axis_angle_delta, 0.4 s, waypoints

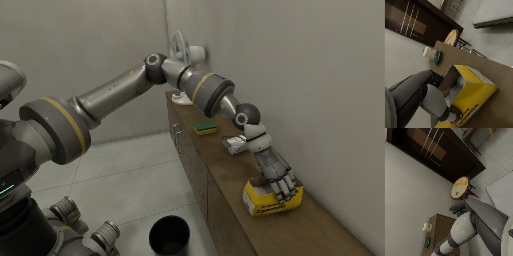R 491 -380 304, 67 74 -2, 66 -61 -43, 81, tips 13 -10 103, 18 89 104, 3 90 105, -11 90 102, -24 88 86. L 807 353 62, 27 23 -93, -65 76 0, 58, tips 13 -8 105, 18 -81 107, 3 -77 105, -10 -77 102, -23 -78 90. Camera 790 -53 457, -41 76 -51, 89 46 -3

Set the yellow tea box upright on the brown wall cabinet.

right position: 0.0 0.0 0.0
left position: 0.0 0.0 1.8; rotation: -0.66 -0.66 -0.36 0.1; gripper: 4.2; thumb: 0.1 -1.7 -0.2; index: 0.0 0.6 0.1; middle: 0.0 0.9 -0.1; ring: 0.0 0.3 0.0; little: 0.0 0.3 0.1
